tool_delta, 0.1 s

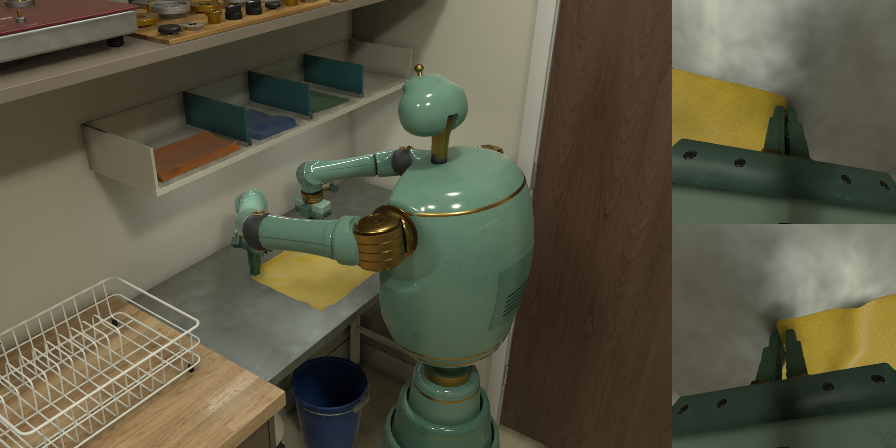R -78 1041 1855, 2 100 2, 79 -1 -62, 7. L -245 1043 1644, -2 100 -3, -79 1 62, 2. Base. Camera 1919, 0 48 88, 100 1 0

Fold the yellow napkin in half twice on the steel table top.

R500501498502500500498 L500499494499500500501 B500500500
